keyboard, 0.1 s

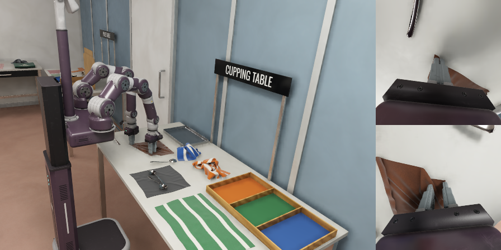R -188 855 1707, 0 100 0, -62 0 -78, 24. L -350 872 1850, 0 100 0, 62 0 78, 2. Base. Camera 885, 2 36 93, 100 -6 0

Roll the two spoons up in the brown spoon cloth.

R> d1 f3 s2 e2 z2 L> x2
